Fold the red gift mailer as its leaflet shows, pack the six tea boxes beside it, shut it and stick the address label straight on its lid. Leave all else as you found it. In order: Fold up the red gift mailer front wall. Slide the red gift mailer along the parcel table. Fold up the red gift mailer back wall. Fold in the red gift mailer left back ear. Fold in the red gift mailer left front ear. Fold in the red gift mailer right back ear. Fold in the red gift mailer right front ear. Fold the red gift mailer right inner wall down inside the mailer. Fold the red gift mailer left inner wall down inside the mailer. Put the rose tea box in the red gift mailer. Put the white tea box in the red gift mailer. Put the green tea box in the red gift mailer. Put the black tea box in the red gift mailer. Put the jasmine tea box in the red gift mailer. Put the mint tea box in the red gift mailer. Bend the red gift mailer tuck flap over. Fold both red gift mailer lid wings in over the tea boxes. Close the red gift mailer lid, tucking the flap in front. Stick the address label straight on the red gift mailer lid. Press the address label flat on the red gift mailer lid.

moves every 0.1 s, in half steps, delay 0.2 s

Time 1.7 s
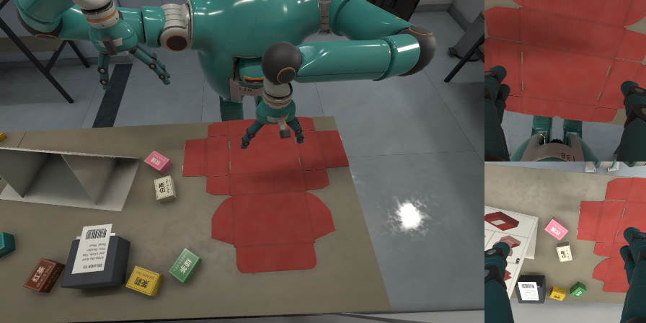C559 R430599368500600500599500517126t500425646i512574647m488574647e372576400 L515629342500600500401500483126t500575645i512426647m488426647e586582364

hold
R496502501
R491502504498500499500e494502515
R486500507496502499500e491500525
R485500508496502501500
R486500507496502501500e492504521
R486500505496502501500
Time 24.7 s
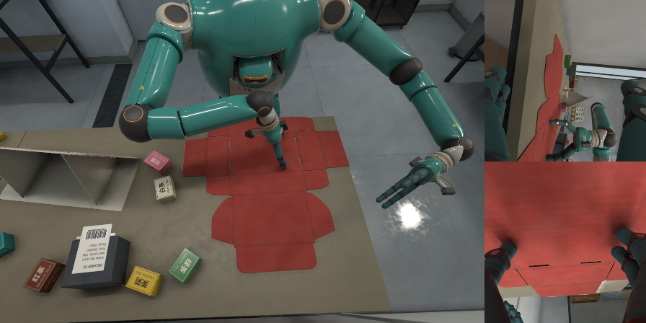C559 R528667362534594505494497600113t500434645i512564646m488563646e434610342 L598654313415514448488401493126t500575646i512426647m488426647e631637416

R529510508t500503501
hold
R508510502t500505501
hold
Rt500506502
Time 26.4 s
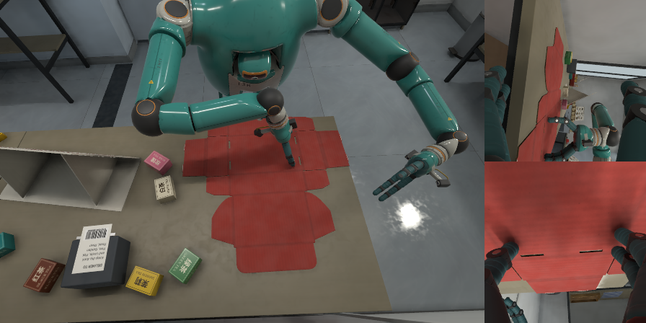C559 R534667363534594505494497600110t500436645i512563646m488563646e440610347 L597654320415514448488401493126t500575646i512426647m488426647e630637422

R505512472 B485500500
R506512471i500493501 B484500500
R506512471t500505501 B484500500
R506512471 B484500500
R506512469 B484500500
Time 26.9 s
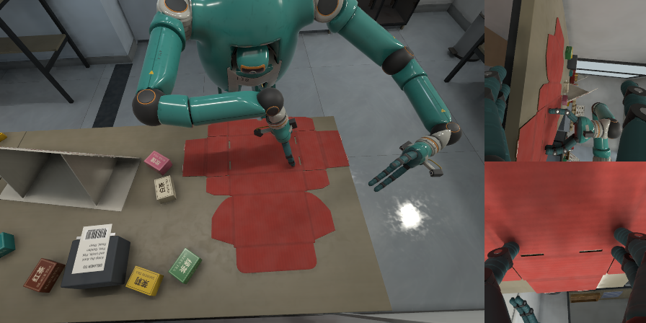C559 R534667363534594505494497600109t500437646i512563647m488563646e439609355 L596654328415514448488401493126t500575646i512426647m488426647e629637430

R504512468 B484500500
R506512469 B484500500
R506512471 B484500500
R505512472 B485500500
R505512472t500505500i500495501 B486500500
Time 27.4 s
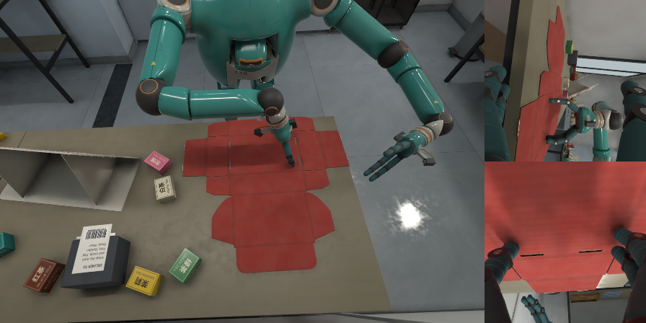C559 R534667363534594505494497600109t500437646i512562647m488563646e439609363 L594654337415514448488401493126t500575646i512426647m488426647e628637438

R505512474 B487500500
R504512478t500504500 B488500500
R503510480t500504501i500495502 B489500500
R503510482 B491500500
R502510484i500496502 B492500500
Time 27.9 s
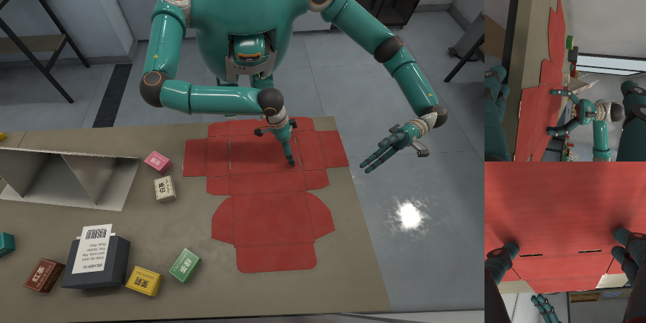C559 R534667363534594505494497600108t500437645i512562646m488563646e440609371 L593654343415514448488401493126t500575646i512426647m488426647e626637446

R501512488t500503501 B493500500
R502512492 B495500500
R502512494i500497501 B496500500
hold
Rt500502501i500498500
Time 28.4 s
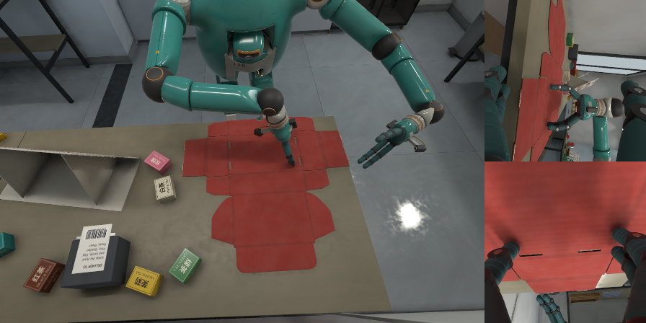C559 R534667363534594505494496600108t500437646i512561647m488563646e441609375 L592654348415514448488401493126t500575646i512426647m488426647e626637450

hold
Ri500499500
R500512500
Rt500501500
Ri500499500
hold
Ri500499500
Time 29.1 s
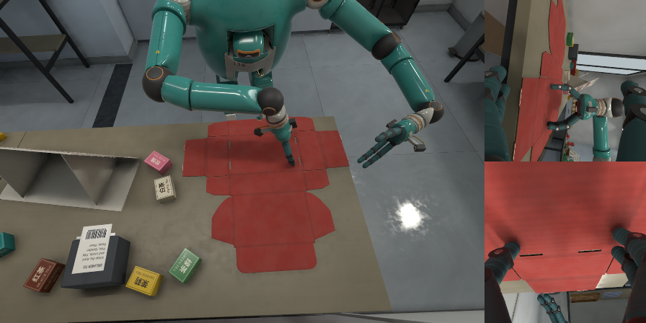C559 R534667363534594505494497600108t500438646i512562646m488563646e441609375 L592654348415514448488401493126t500575646i512426647m488426647e626637451

Rt500499500i500500501
hold
R499494496500500500500t500505500i500494500m500495500 L499492510
R497480487i500496500 L500476531499504502500
R493472481501500498500t500511499i500490499m500488500 L499460549499506504500
R482484483502500492500t500509500i500496500m500494500 L496456555498506506500
R475496485505502489500t500507500i500490500m500489500 L485466556
R473500484506502487500t500505500i500495500m500494500 L462484558497502503500
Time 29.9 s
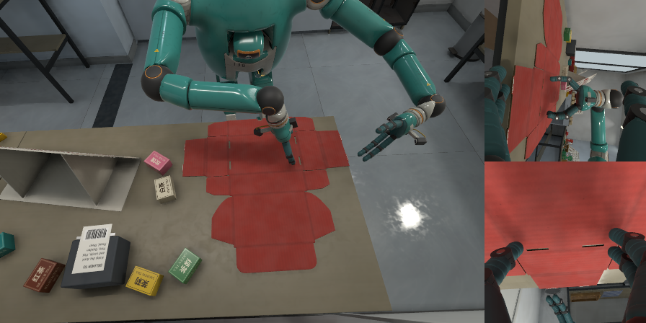C559 R533664361534594505494497600096t500443646i512556647m488557646e440608375 L592649354414512450489401494126t500575646i512426647m488426647e629635457

R475500485506500487500t500505500i500488500m500488500 L444496562497502503500
R475502485505500489500t500506500i500490500m500495500 L439502564499504502500
R476500483505502489500t500507500i500488500m500489500 L439500564
R475500485505502489500t500507500i500495500m500494500 L439500564499502502500
R475500485506500487500t500507500i500490500m500488500 L439502564
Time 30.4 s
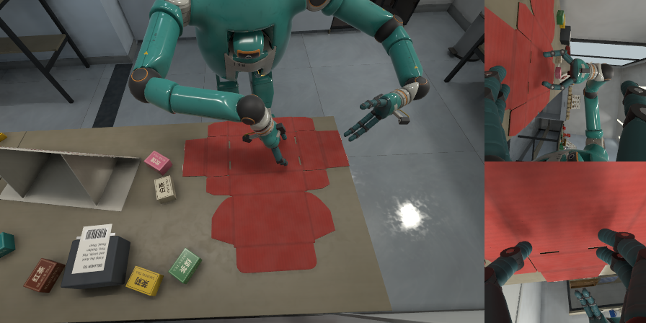C559 R526663357545589509494493600073t500453645i512543647m488544646e430611377 L581644371413510452492400495126t500575646i512426647m488426647e633634473

R475502485506500487500t500511500i500495500m500489500 L439502564499502502500
R476502483505502489500t500512500i500488500m500488500 L439500564e499494549
R477500485505502489500t500512500i500493500m500494500 L439498566499502502500
R480500488505500491500t500505500m500495500 L441498567497504503500
Rt500505500i500495500m500496500 L441500565
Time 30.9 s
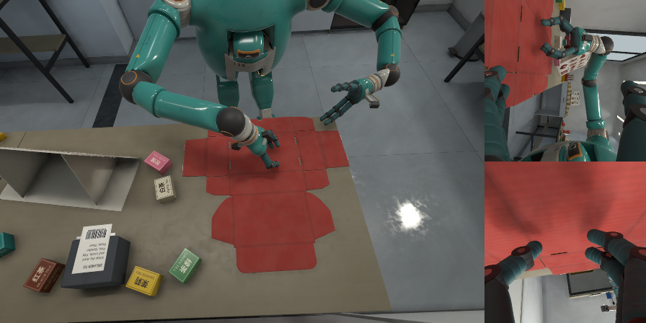C559 R520663353554583512494489599051t500464646i512533647m488531647e421615379 L566644387412509453493400496126t500575646i512426647m488426647e633633488

R499500498501500498500t500505499i500495499m500496499 L439504556
Rt500503500i500497500m500498500 L438512539e497500510
Rt500506498i500496499m500496499 L436518524
Rt500500501i500500501m500500501 L435522520
Rt500499500 L434522522
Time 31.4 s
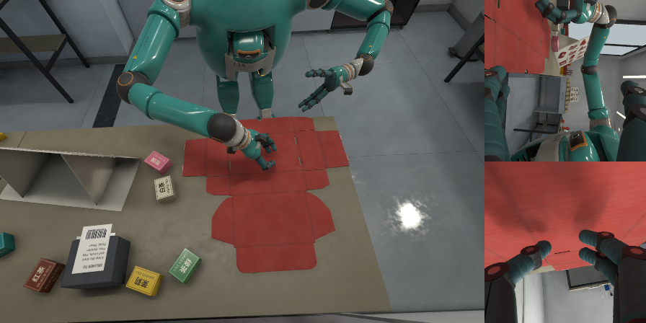C559 R517663351558580514494487599031t500476645i512523646m488523646e419616380 L547645404411507454494400497126t500575646i512426647m488426647e631633498

Rt500498501 L434522522
L442520513
Ri500500499 L459520499
L472522488
L476522487
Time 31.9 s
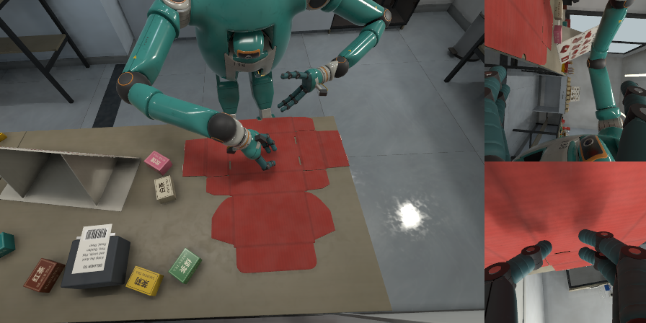C559 R517663351558580514494487599031t500476645i512523647m488523647e419616380 L530651409411506454494400497126t500575646i512426647m488426647e630638492

L480516490
hold
L499502498
hold
hold
